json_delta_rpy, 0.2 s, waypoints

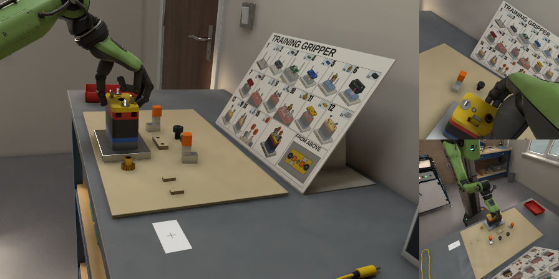R 577 -202 118, 2 7 -100, 97 -25 0, 58, tips 15 10 124, 24 83 125, 6 83 125, -10 40 66. Base. Camera 248 -919 340, 59 73 -36, 80 -60 9

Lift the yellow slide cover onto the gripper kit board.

{"arm": {"position": {"x": -0.1, "y": -0.2, "z": -0.3}, "grip": 0.52, "thumb": {"thumb_x": 0.0, "thumb_y": 4.0, "thumb_z": 0.0}, "index": {"index_x": 0.0, "index_y": -5.0, "index_z": 0.0}, "middle": {"middle_x": 0.0, "middle_y": -5.0, "middle_z": 0.0}, "ring": {"ring_x": 0.0, "ring_y": 0.0, "ring_z": -0.6}}, "base": {"forward": -0.1, "left": 0.0, "turn_left": 0.0}}
